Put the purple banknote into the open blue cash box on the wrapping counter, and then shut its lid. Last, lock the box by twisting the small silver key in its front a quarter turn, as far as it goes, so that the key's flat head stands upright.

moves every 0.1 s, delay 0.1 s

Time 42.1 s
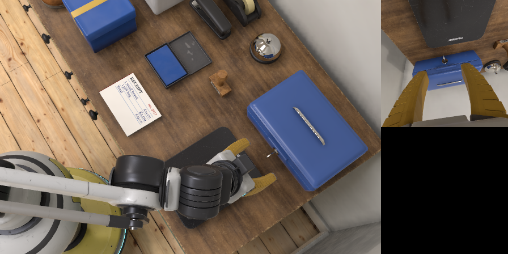C572 R537725304552577537442499582085e400639290

R495488496
R499496499500500499500
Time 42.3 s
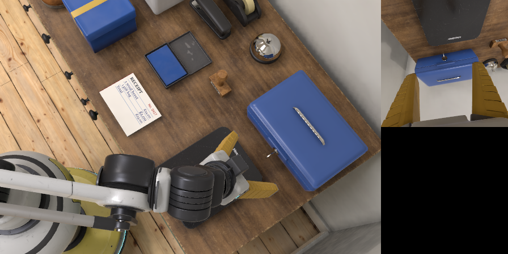C572 R535722303552577537442500582111e397638290

hold
hold
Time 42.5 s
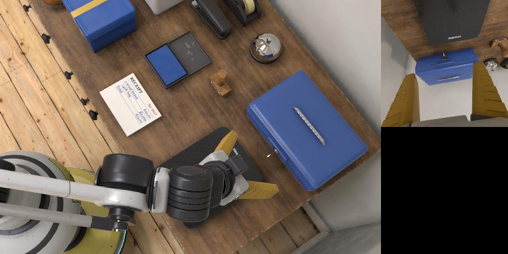C572 R535722303553577537443500582111e397638290

hold
hold
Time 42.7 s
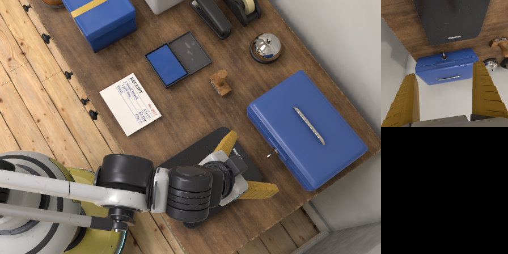C572 R535722303553577537443500582111e397638290

hold
hold
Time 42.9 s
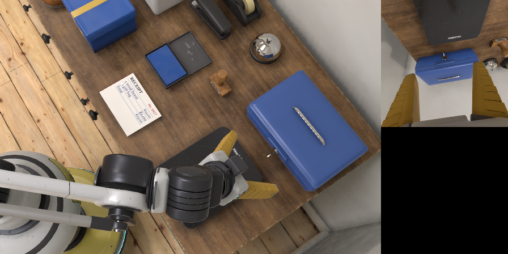C572 R535722303553577537443500582111e397638290

hold
hold
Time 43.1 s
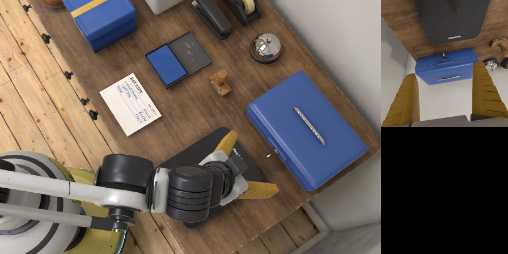C572 R535722303553577537443500582111e397638290

hold
hold
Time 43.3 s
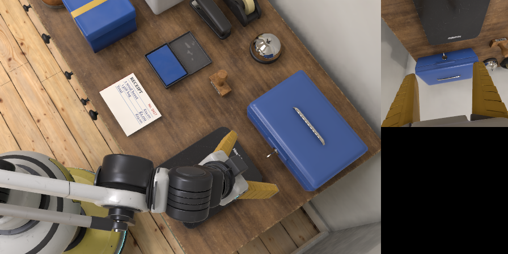C572 R535722303553577537443500582111e397638290

done
